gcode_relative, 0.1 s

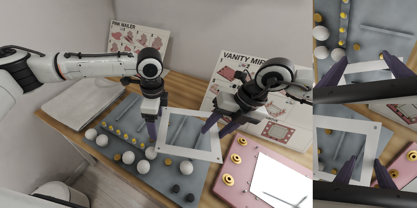R 447 -118 94, -1 22 -98, 4 -98 -22, 52. L 436 88 86, 0 -6 -100, 100 5 0, 100. Base. Camera 148 19 514, 67 16 -73, 23 -97 0

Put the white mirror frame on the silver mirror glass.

T1 G91 G1 X-0.5 Y-0.2 Z0.1 A0.0 B0.0 C0.0 S50.0
